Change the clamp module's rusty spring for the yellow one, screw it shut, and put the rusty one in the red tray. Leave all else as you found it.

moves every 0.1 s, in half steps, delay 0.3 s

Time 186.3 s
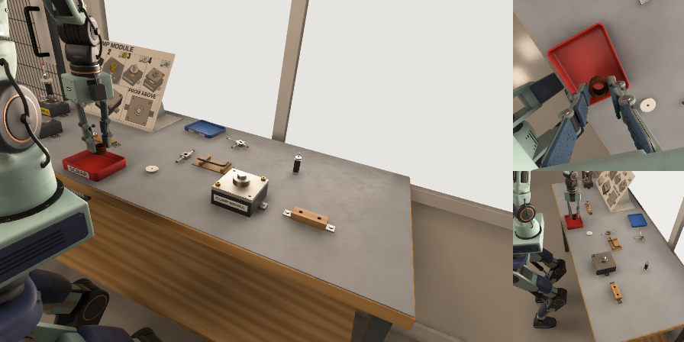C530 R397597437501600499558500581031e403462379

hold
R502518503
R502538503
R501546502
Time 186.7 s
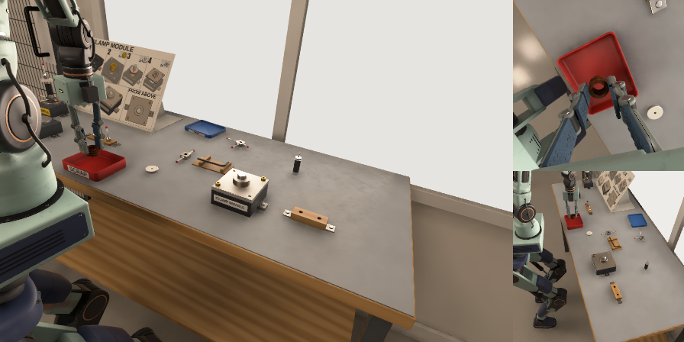C530 R396598437500600499558500582031e403462380

R500538500
R500524500
R500512500
hold
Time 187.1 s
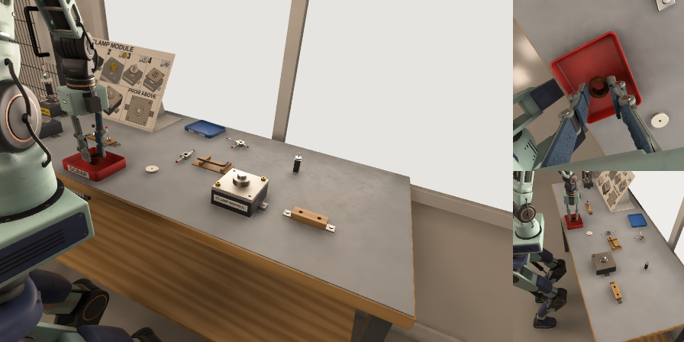C530 R396605438500600499558501582031e403464386

hold
R500500500
hold
R500500500500500500515
hold
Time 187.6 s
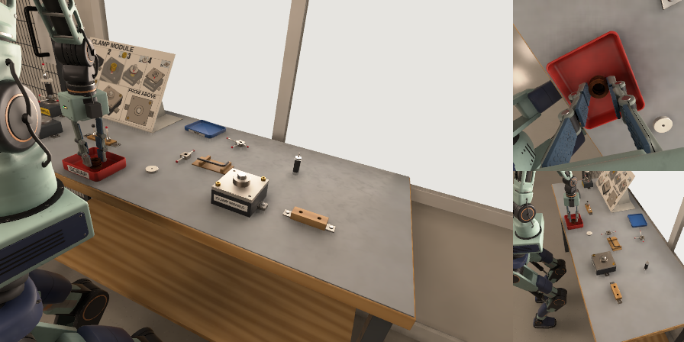C530 R396608438500600499558500582031e402465389

hold
hold
R498496501
R498476501
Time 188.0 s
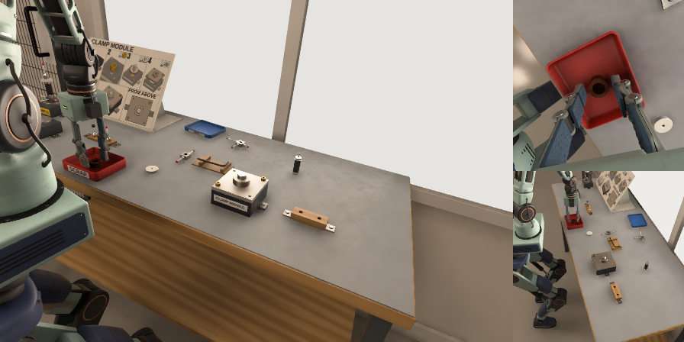C530 R396608438500600499558500582046e402465390

R498454501
R498442501
R499438506500500500517
R499434508
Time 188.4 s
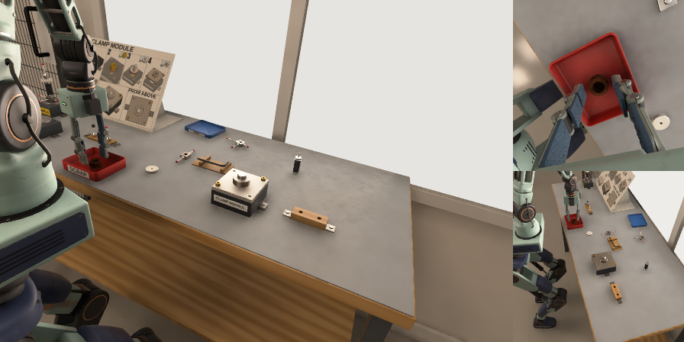C530 R396604438500600500558500582046e402464388

R498430511500500500531
R496428515
R496432515
R497458510497500500500
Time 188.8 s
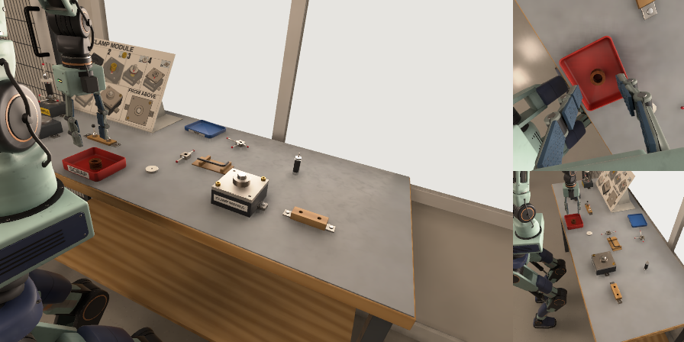C530 R395590439500600500558500582066e403461376

R499484506
hold
R500502500
hold
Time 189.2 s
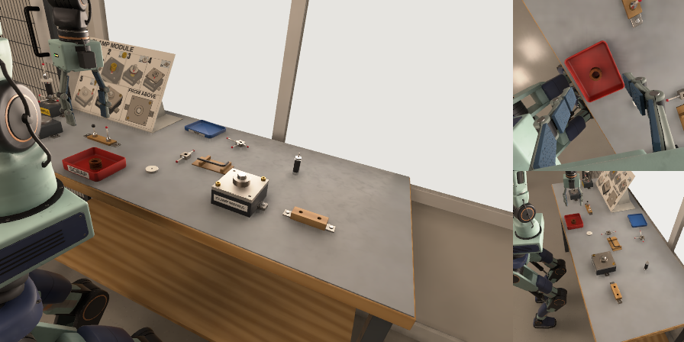C530 R395578442501600500558500582080e403459369

hold
hold
R500502500
hold
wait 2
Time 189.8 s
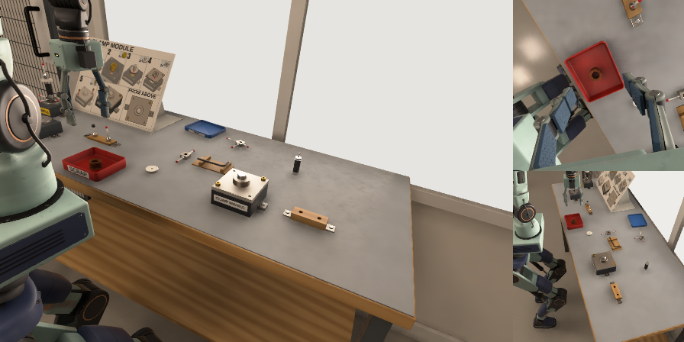C530 R395578442501600499558500582080e403459370

hold
hold
hold
hold
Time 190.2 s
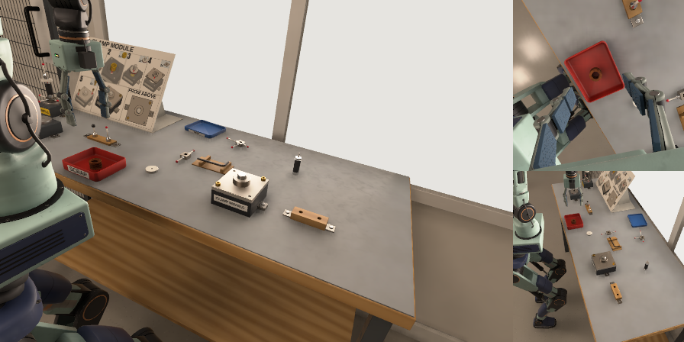C530 R395578442501600499558500582080e403459370

hold
hold
hold
hold
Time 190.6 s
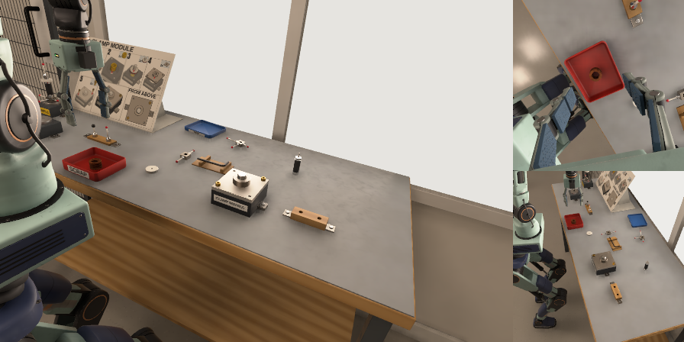C530 R395578442501600499558500582080e403459370

done
